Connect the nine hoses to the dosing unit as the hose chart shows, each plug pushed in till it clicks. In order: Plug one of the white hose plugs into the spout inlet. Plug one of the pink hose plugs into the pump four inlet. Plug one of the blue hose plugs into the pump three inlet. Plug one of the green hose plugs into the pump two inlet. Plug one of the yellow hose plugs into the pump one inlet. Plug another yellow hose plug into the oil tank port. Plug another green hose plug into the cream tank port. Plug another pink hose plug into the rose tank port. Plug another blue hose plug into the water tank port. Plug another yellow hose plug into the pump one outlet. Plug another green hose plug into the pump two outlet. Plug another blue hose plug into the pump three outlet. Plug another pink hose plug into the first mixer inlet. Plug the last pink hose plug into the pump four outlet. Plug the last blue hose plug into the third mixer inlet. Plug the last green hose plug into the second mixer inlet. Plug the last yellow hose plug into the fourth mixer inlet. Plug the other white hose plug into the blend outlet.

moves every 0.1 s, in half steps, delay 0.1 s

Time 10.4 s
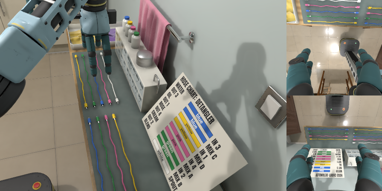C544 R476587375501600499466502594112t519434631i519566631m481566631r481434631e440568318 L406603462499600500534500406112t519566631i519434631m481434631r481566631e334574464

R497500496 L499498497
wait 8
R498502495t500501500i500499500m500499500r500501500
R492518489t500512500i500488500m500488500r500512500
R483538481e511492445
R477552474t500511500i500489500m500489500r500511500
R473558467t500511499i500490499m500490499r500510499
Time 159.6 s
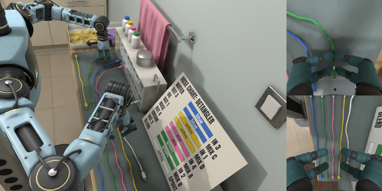C544 R493671372499600499594501534024t519480609i519520609m481520609r481480609e466616299 L462693522504600501471500596000t519506610i519492610m481487609r481512609e384631529

L523498507
L523498507
L521498508
L519498507
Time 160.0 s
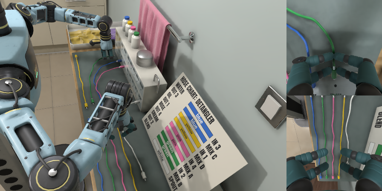C544 R493671372499600499594501534024t519480609i519520609m481520609r481480609e466616299 L466693523504600501471500596000t519506610i519492610m481487609r481512609e388633528

L513498506
hold
hold
hold
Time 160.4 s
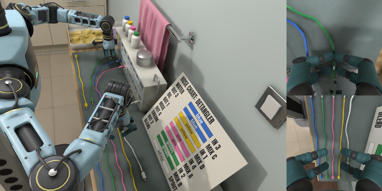C544 R493671372499600499594501534024t519480609i519520609m481520609r481480609e466616299 L469693524504600501471500596000t519506610i519492610m481487609r481512609e390634527

Lt500495496m500506497r500495497
L502498501i500508494m500507496r500493496
L505498504t500494495i500509494
L508498506
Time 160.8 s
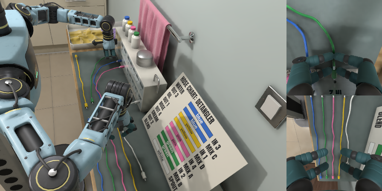C544 R493671372499600499594501534024t519480609i519520609m481520609r481480609e466616299 L469693524504600501471500596000t519506610i519492610m481488609r481512609e391634527

L509500504
L507500503
L505498503
L505498503
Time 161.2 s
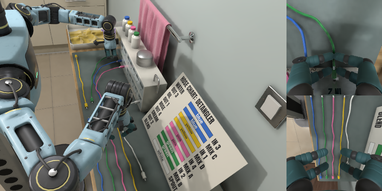C544 R493671372499600499594501534024t519480609i519520609m481520609r481480609e466616299 L471693525504600501471500596000t519506610i519492610m481488609r481512609e392634527

L504498500
L504500500
hold
L502498501
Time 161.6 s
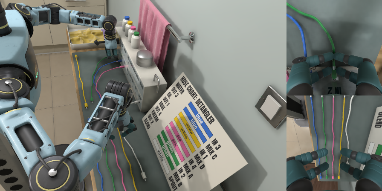C544 R493671372499600499594501534024t519480609i519520609m481520609r481480609e466616299 L472693526504600501471500596000t519506610i519492610m481488609r481512609e393635527

L502498501
hold
L503498499
L504498500
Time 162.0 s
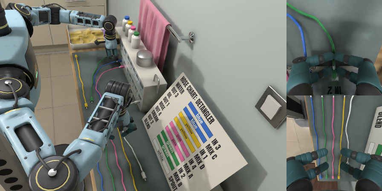C544 R493671372499600499594501534024t519480609i519520609m481520609r481480609e466616299 L472693526504600501471500596000t519506610i519492610m481488609r481512609e394635527

hold
L504500502
hold
L504500502
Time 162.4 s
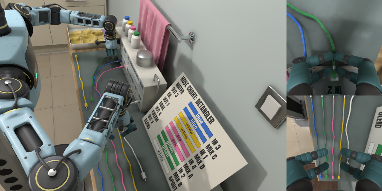C544 R493671372499600499594501534024t519480609i519520609m481520609r481480609e466616299 L473693526504600501471500596000t519506610i519492610m481488609r481512609e394635526

L504498502
hold
L500500500
L498500499
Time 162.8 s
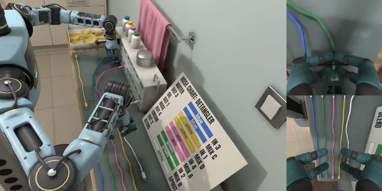C544 R493671372499600499594501534024t519480609i519520609m481520609r481480609e466616299 L473693526504600501471500596000t519506610i519492610m481488609r481512609e394635526

hold
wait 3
L500498500t500493495i500510493m500508495r500492495
L502498501t500491493i500513490m500511492r500489492
Li500514489m500512492
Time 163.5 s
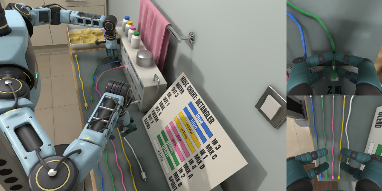C544 R493671372499600499594501534024t519480609i519520609m481520609r481480609e466616299 L473693526505600501471500596000t519506610i519492610m481488609r481511609e394635526

L504500502r500489492
hold
L505500503
hold
L506498501
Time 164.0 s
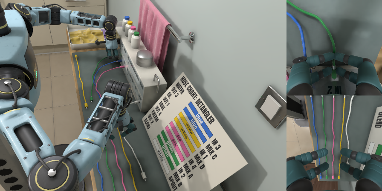C544 R493671372499600499594501534024t519480609i519520609m481520609r481480609e466616299 L473693526505600501471500596000t519506610i519493610m481488609r481511608e394635526

L506498501
L508498502
L507500503
L509500504
hold
